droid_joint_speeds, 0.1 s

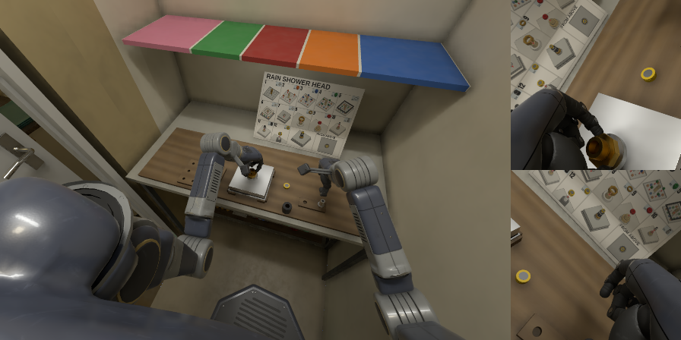R joints 9 32 -43 95 8 -84 23, 520 -29 143, 0 -1 -100, 97 25 0, 32, tips 16 14 108, 16 79 109, 6 44 74, -10 40 66, -21 39 60. L joints 12 19 1 92 24 -82 -39, 517 217 83, 0 0 -100, -87 49 0, 19, tips 10 -22 124, 19 -68 125, 7 -44 74, -10 -41 66, -21 -40 59. Torso joints 656. Camera 102 29 689, 56 24 -79, 39 -92 0

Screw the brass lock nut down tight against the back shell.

[0.00, 0.00, 0.00, 0.00, 0.00, 0.00, 0.00, 0.67, 0.000, 0.000, 0.000, 0.000, 0.000, 0.000, 0.000, 0.000, 0.000, 0.000, 0.000, 0.000, 0.000, 0.000, 0.000, 0.00, 0.00, 0.00, 0.00, 0.00, 0.00, 0.00, 0.99, -0.018, -0.013, 0.002, 0.016, 0.013, 0.000, 0.000, 0.000, 0.000, 0.000, 0.000, 0.000, 0.000, 0.000, 0.000, 0.000]
